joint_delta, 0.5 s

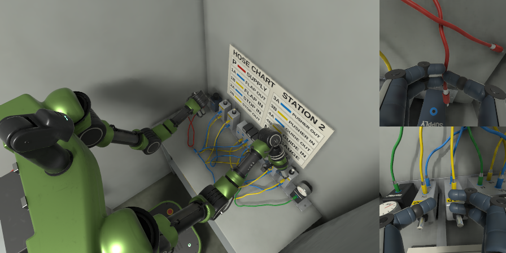R joints -10 36 71 -42 -106 -91, 685 -187 175, 9 0 -100, 0 100 0, 18, tips 0 -18 130, 12 16 131, -12 17 131. L joints 8 22 77 -39 -91 -93, 614 361 64, 11 0 -99, -11 99 -1, 0, tips 0 9 129, 12 -5 131, -12 -5 131. Torso joints 688. Base. Camera 212 -380 1277, 22 48 -85, 83 -54 -10

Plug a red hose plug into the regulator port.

R500500500500500500499t500500500i500500500m500500500 L503480525528600382500t500492496i500505497m500506496
